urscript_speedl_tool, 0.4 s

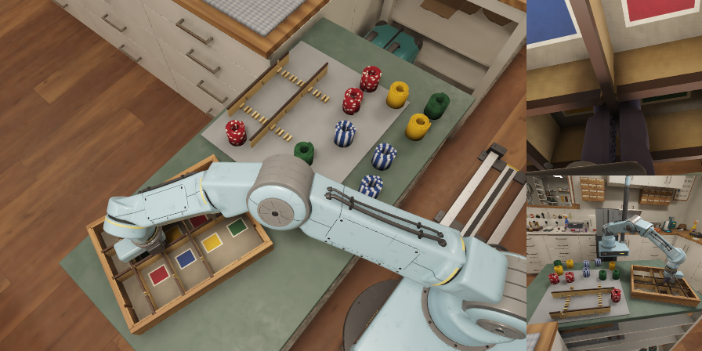R -311 871 255, 0 100 0, -85 0 -53, 4. Base. Camera 910, -6 89 44, 100 7 0

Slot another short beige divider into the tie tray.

speedl(in_tool([0.000, 0.000, 0.005, 0.00, 0.00, 0.00]), a=5)
rq_move(192)
set_base([0.000, 0.000, 0.000])
